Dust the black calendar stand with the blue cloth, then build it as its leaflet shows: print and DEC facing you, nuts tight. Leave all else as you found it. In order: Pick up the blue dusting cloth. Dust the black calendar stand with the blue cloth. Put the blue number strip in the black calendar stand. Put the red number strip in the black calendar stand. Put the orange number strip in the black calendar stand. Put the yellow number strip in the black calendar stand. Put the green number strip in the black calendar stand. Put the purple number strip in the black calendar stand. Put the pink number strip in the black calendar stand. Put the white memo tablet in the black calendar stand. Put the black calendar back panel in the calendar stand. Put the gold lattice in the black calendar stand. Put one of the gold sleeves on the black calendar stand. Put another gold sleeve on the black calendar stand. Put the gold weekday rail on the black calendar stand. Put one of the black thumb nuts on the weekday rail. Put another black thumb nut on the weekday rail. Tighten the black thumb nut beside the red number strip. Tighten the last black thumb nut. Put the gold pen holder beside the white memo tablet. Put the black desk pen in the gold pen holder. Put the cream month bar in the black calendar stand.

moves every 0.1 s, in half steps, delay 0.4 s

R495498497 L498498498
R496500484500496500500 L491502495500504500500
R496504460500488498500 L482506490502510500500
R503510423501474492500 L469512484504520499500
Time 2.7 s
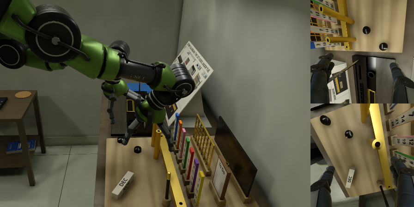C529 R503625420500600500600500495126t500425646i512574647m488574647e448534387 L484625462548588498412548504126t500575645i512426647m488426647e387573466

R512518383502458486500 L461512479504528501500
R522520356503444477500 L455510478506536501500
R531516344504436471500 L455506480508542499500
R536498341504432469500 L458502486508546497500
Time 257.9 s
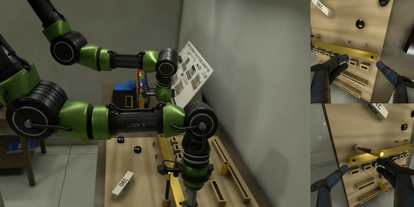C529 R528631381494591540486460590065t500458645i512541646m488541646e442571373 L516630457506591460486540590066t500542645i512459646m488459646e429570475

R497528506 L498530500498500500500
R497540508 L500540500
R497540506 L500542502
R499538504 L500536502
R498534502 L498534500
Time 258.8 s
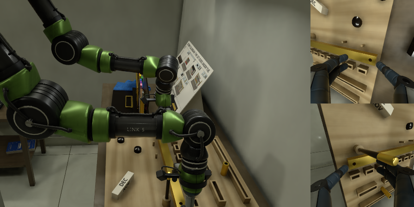C529 R527637382494591540486460590065t500458645i512541646m488541646e442571374 L516637457506591459486541590066t500542645i512459646m488459646e430569475

hold
hold
L498498498
hold
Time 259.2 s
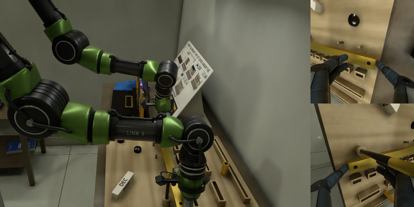C529 R527641383494591540486460590065t500458645i512541646m488541646e442571374 L516641456506591459486541590066t500542645i512459646m488459646e430569475

R498500502502500500500
hold
hold
hold
hold
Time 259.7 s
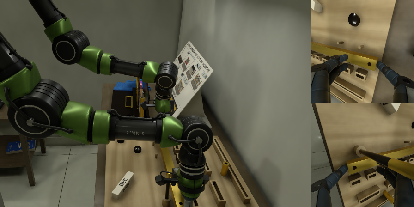C529 R527642383494592540486460590066t500457645i512541646m488541646e442571374 L516642456506591459486541590066t500542645i512459646m488459646e431568475

R497498505 L498500498
R497498506t500502500 L499500496
L499500494
R497500508 L499498494t500498500
hold
Rt500504500
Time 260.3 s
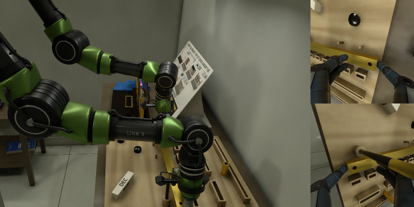C529 R527642383494591540486459590066t500457645i512541646m488541646e442571374 L516642456506591460486541590067t500543645i512459646m488459646e431568475

R497496506 L499496496t500496500
R497492506t500506501 L499492494
R497482506 L499482494t500495500
R497470506 L499470494
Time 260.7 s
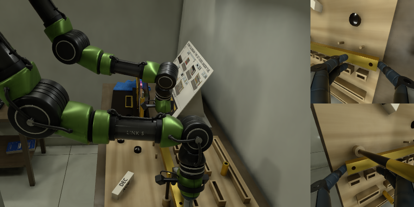C529 R527642384494591540486459590068t500455645i512541646m488541646e442571374 L516642455506591460486541590068t500544645i512459646m488459646e431568474

R499462506t500508500 L499462496t500493500
R501460508t500509500 L503460495t500492500
R511470509t500510499 L514468496t500491500
R522480511t500511499 L526478496
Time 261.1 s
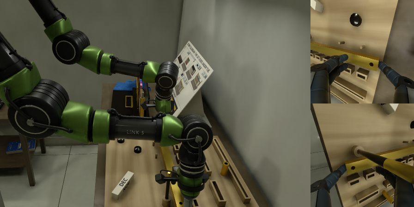C529 R527641384494591540486459590069t500454646i512541646m488541646e442571374 L516641455506591460486541590070t500546645i512459646m488459646e431568474

R532490512 L536488497t500490500
R538494513t500512499 L540494498t500489500
R534498511502502500500 L540496498t500488500
R532498512t500513499 L540498498498502498500t500487500
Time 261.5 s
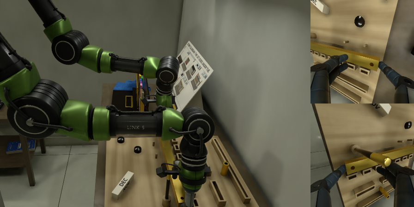C529 R528636385494591540486460590069t500454646i512541646m488541646e442571374 L517636455506591460486540590070t500546645i512459646m488459646e431568474

R524502511 L532502498t500486500
R516506512t500513499 L520506497t500485500
R508510511t500514499 L509508495
R501510510 L503508494t500485499
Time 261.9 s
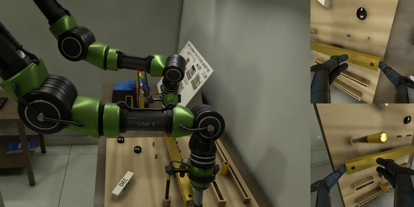C529 R534635385494591540487460591068t500455645i512541646m488541646e449567375 L524635455506592460485540590070t500546646i512459646m488459646e438563474

L501504492t500484499
R497504508t500515499
Rt500515499 Lt500485499
Rt500515499 Lt500485499
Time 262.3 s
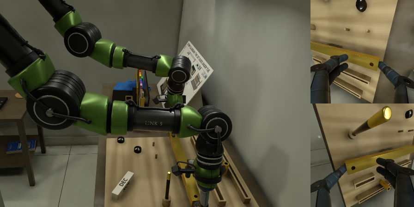C529 R537635385494592540487460591068t500456645i512541646m488541646e452565375 L527636456506592460486540590069t500545646i512459646m488459646e441561474

Rt500515499
Rt500515499 Lt500485499
R497500510t500511500i500505501m500505501 L501500490t500489499i500495500m500495500
R497500508t500501501i500513500m500513500 L499500494t500499501i500487500m500487500
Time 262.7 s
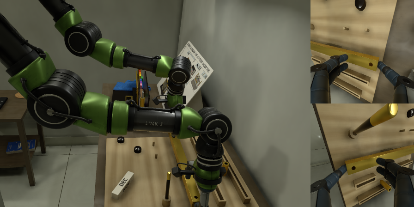C529 R537636385495592540487460591067t500457645i512541646m488541646e452565375 L527636456506592461486540591067t500543646i512459646m488459646e442560474

R499500504t500491502i500519500m500519500 L500500498t500509502i500481500m500481500
R498500498t500488502i500516500 L498498502t500512502
R499496494t500487501 L497498506t500513501
R499484492t500490500 L495486509t500511499
R499472494t500493498 L495472507t500507498
R497452496m500501500 L495450505m500499500
